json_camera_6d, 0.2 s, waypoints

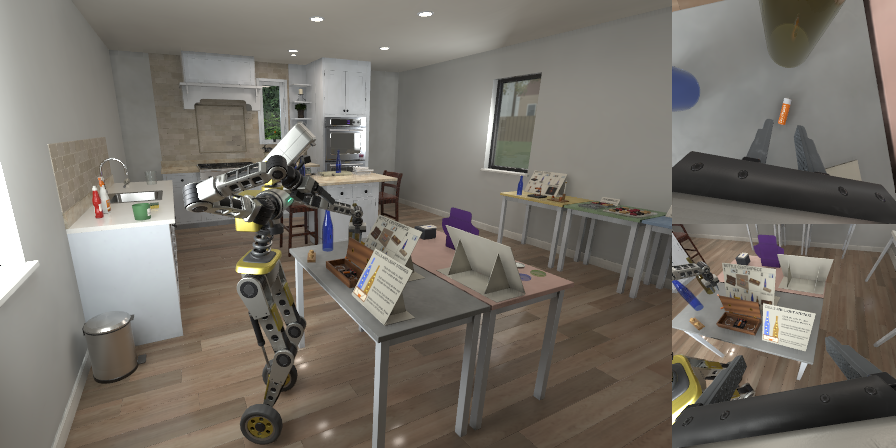R -61 -81 1222, 58 45 68, 75 3 -66, 110. L 137 104 2281, 1 85 52, 100 1 -4, 31. Base. Camera 777, 0 -96 -26
{"right": {"position": [-0.061, -0.081, 1.222], "rotation": [0.319, -0.893, 0.317, 0.748, 0.032, -0.663], "gripper": 0.110}, "left": {"position": [0.137, 0.104, 2.281], "rotation": [0.040, -0.520, 0.853, 0.999, 0.011, -0.039], "gripper": 0.031}, "base": [0.000, 0.000, 0.000]}

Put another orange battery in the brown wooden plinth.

{"right": {"position": [-0.060, -0.081, 1.222], "rotation": [0.319, -0.893, 0.318, 0.748, 0.032, -0.662], "gripper": 0.110}, "left": {"position": [0.138, 0.129, 2.296], "rotation": [0.073, -0.519, 0.851, 0.997, 0.021, -0.073], "gripper": 0.029}, "base": [0.000, 0.000, 0.000]}
